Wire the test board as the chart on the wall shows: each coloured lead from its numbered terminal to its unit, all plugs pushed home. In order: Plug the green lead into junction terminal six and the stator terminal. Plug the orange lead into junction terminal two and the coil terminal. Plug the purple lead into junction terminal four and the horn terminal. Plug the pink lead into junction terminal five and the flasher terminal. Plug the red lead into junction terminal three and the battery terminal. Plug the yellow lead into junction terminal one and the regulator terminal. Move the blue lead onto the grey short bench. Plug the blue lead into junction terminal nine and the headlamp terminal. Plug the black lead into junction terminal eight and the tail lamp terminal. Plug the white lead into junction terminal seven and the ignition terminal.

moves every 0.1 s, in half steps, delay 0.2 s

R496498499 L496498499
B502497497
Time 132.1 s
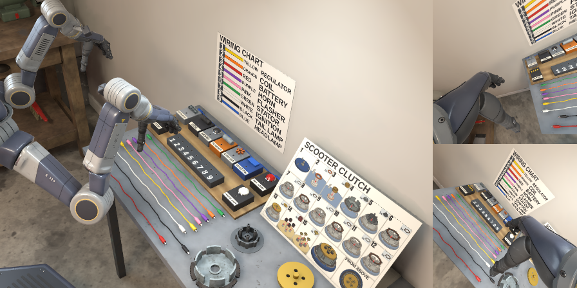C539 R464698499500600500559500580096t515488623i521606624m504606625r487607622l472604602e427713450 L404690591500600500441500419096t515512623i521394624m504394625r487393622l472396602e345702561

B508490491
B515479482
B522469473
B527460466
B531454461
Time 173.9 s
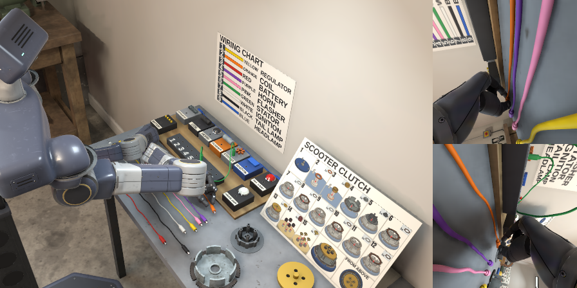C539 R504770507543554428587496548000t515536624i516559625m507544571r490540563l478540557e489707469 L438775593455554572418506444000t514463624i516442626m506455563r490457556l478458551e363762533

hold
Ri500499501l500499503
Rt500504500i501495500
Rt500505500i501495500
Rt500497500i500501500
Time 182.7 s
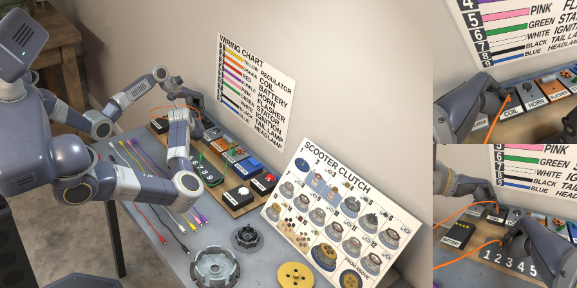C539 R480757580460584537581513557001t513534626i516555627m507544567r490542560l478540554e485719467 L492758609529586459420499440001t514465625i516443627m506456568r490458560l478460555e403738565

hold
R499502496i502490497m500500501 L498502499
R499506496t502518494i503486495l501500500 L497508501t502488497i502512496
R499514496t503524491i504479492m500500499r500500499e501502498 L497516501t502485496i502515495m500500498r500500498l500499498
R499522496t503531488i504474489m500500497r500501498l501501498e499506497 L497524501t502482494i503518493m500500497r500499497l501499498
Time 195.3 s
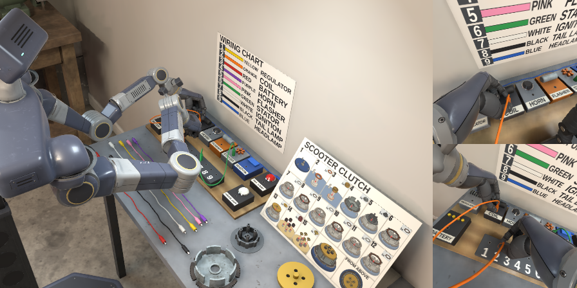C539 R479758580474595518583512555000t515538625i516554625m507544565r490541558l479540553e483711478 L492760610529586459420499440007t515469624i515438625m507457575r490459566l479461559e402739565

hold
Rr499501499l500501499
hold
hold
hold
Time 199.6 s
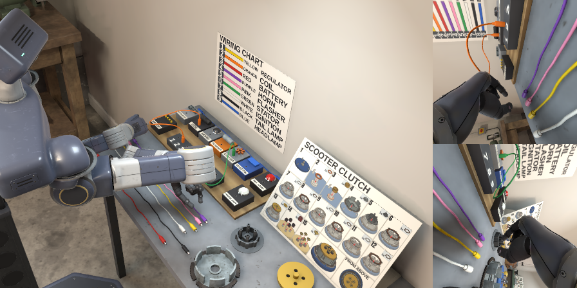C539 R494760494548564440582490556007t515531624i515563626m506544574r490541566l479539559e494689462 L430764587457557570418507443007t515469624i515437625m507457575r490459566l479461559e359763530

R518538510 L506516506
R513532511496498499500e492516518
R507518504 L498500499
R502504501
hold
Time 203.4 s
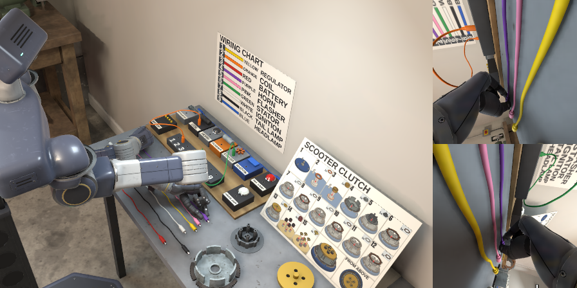C539 R499775497550554432583494556000t513538624i515559627m506544572r490541564l479539557e490699470 L433775589455554571418506444000t514464624i516442627m507457573r490459565l479461558e359762530

R495496496t502512496i503480493m500500497r500500497l500500498 L497496497t502489497i503516495m500500497l501499498
R494482498502500505500t502511497i503481494m500500497l500500498 L498482495498498499500i502515495m500500497r500500497l501499498
R495462502506498506500t502511497i502485495m500500497r500501497l500500498e509468486 L500460494493500496500t502491497i502512496m500500497r500500497l500500498
R494444506511496510500t502508498i502489497m500500497l500501498e515448474 L502442494487502489500t502494498i501507498m500500497l500500498
R492428512520494515500t502508498i501492498l500501499e519438456 L509430492480504483500t502495498i501506498r500499498
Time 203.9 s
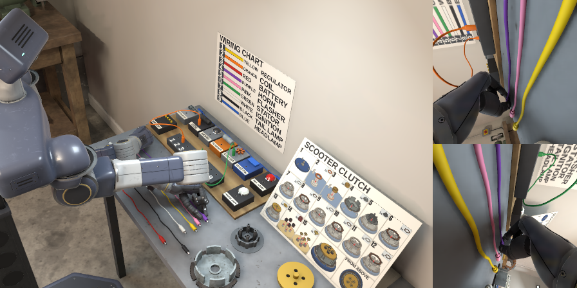C539 R499772497549556433583496556000t513536625i516557627m506544567r490540560l479539554e491695468 L433772589455555570418505443000t514465625i516443626m507457568r490460561l479460554e360762531

R490418518528492518500m500500501r500501500l500501500e516436440 L515420493475504479500t502494498m500499499r499499500e521500512
R486416523530490519500r500501501l500500501e513440437 L520416492474506476500i501507498m500499501l500500501e553488531
R483420530530488519500t502510497i502490497e504450444 L526418492474506476500m500500501
R482424540528488516500t502511497i502489497e502460452 L535422497475506475500t501494499r500500501
R485430550528488516500i502488496l500501500e502472456 L547430497475508475500m500500501l500500501
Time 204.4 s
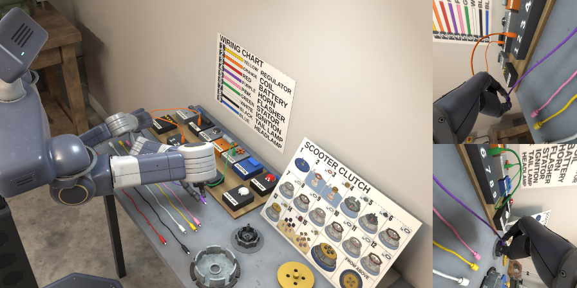C539 R496755502544574449579495561000t513535625i516557627m506544566r490542558l479540553e495682457 L437755586468573560417509445001t515466624i516443626m507456566r490459559l479460553e368762535

R488442561530488519500t502512497m500500499r500500499l500501499e500484468 L558440503474508476500
R489452570529488520500t502513496i502487495m500501498r500501498e501494479 L567450508474508476500
R489464576526486522500t503512496i502488496e501508490 L576460511474510478500
R490472579524486523500t503513496m500501498l500501499e503518497 L583470516471510480500t501492498i501508498
R492478580523486525500i502487496m500500498r499500499e504526501 L587480517470510481500t501491498i501509497
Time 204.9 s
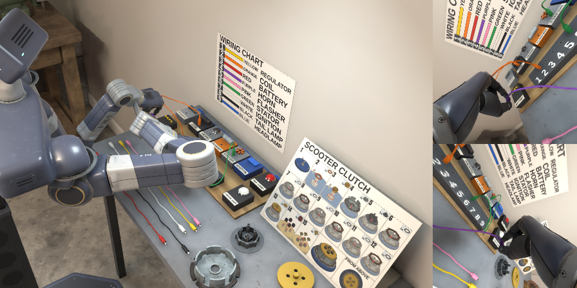C539 R492738518534591476573491568000t513535625i516557627m506544566r490542558l478541553e495675447 L452738586490591541416515449001t515466625i516443626m507456568r490459560l478459554e388755547

R493486582523486525500e504530508 L587488517470510483500i502510497m500500499r500499499l501500499
R493496582521486526500t502512496r500500499l501500499e502536518 L583498516469508485500t501489497i502511496m500500498r500499498
R494504578520486528500e501538517 L580508514468508487500t501488496i502512496m500500497l500499498
R498510573519488530500 L575514517468508489500m500500497r500499498l500499498e536470512
R500516563517488531500 L570516517468508489500r500499498
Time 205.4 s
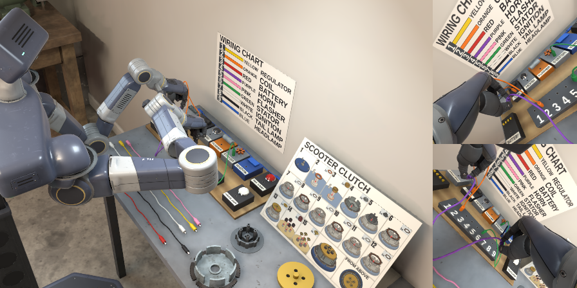C539 R490733542512599499566492575000t514536625i516557627m506545563r490543557l478542552e496681449 L477733590508599514413513452001t514466625i516444626m507456567r490458559l479459554e403744553

R497520552517488531500 L560518516467508491500m500499498r500499498l500500499
R495528540515488530500 L548528514467506493500
R499530535515490530500 L540530514467504491500
R500536530517492531500t502510497i501490497 L530536510467504491500
R500542523517492531500t502509498i501491498m500500501r500500501l500500501 L525540508467504491500
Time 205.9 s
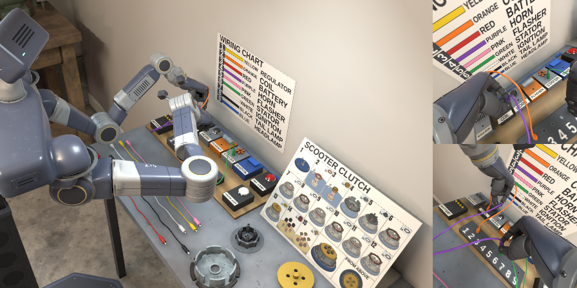C539 R488738559483597514558498582000t513535625i516557627m506545563r490543556l478542551e495693452 L495738593515597481410506456001t514465625i516444626m507455563r490457557l478459552e411735558

R502546518518492529500t502508498i501492498m500500502r500499502l500499502 L519544506471504492500
R504548514515494524500m500499503r500499503l500499503 L511546504475502492500
R501546509511496517500t502509498m500499503 L505548504483500494500
R496542505 L501544503492500497500t502491498i502509497
R495532502e494514504 L499532502t501492498i501508497m500501501r500500501
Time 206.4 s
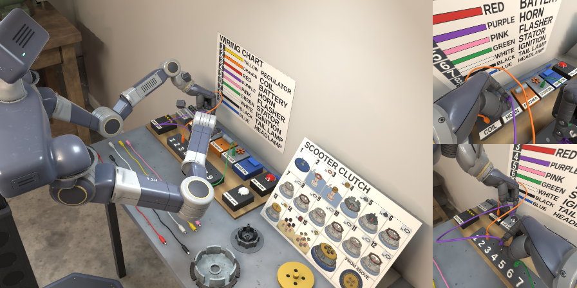C539 R488749566455586526552501586001t514535625i516557627m506545565r490542558l478541553e492711452 L503748594521586454409500459001t514465625i516444626m507455563r490457556l478459552e413731560

R496516501 L497516501t501493499i501507498m500501503r500501502l501501501
L498504499501500498500r500501503l501501502
L496498499m500501503
Ll500500502
hold
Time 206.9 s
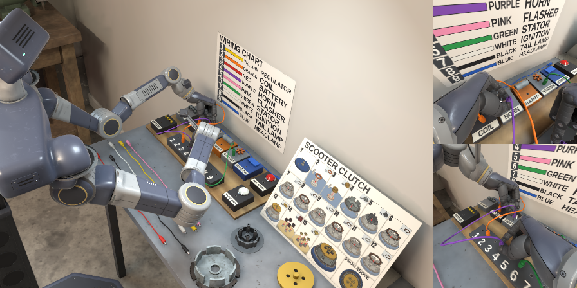C539 R488756567453584527551501586000t514535625i516557627m506544567r490542559l478541554e490716452 L503755594522584450409500459001t514466625i516444626m507456566r490458559l479460553e412733560

hold
hold
hold
hold
hold
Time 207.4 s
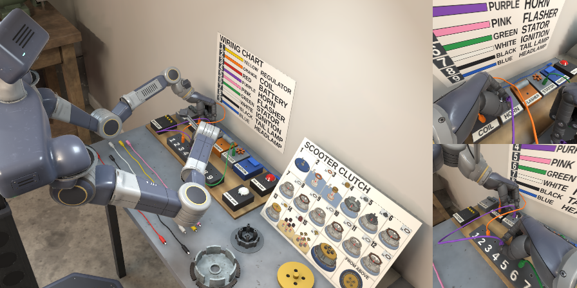C539 R488756567453584527551501586000t514535625i516557627m506544567r490542559l478541554e490716452 L503755594522584451409500459001t514466625i516444626m507456567r490458560l478459554e412733560

hold
R501498498502500501500 L502504501500500506500
R503498499504500501500 L504508501498500512500
R503502499 L502508501
R499504497 L498508499
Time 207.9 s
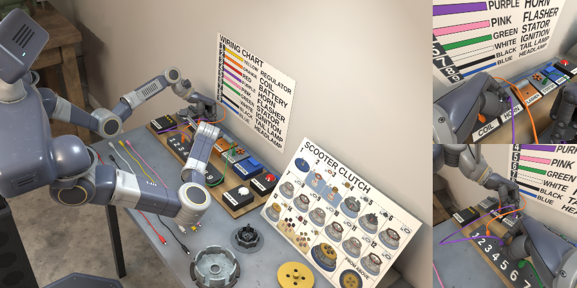C539 R488756567453584528551500586000t514535625i516557627m506544567r490542559l478541554e490716452 L503756594521584450409498459001t514466625i516444626m507456567r490458560l478459554e412732561

R499504497 L498506499
R498504499500500500500 L496504499
R498502499
hold
hold
